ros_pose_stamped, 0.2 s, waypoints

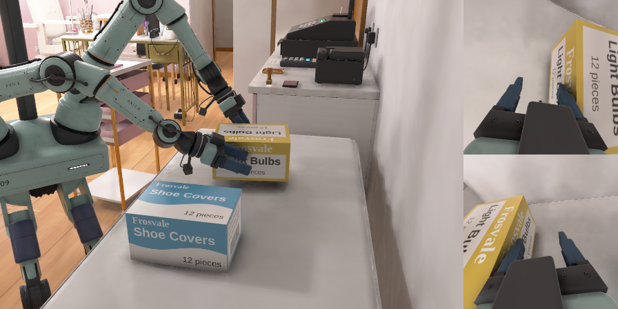R 380 450 110, 40 82 -41, 88 -47 -8, 71. L 178 600 111, 47 35 -81, 73 -66 14, 71. Camera 1262 -156 583, -78 50 -39, 54 84 -1
right_pose: {position: {x: 0.3800, y: 0.4502, z: 0.1098}, orientation: {x: -0.731, y: -0.415, z: -0.446, w: 0.308}}
right_gripper: {position: 0.0714}
left_pose: {position: {x: 0.1780, y: 0.5998, z: 0.1114}, orientation: {x: -0.861, y: -0.405, z: -0.302, w: 0.060}}
left_gripper: {position: 0.0714}

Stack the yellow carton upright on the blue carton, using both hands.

right_pose: {position: {x: 0.3972, y: 0.4183, z: 0.1544}, orientation: {x: -0.729, y: -0.415, z: -0.446, w: 0.312}}
right_gripper: {position: 0.0740}
left_pose: {position: {x: 0.2118, y: 0.5598, z: 0.1535}, orientation: {x: -0.864, y: -0.396, z: -0.308, w: 0.048}}
left_gripper: {position: 0.0740}
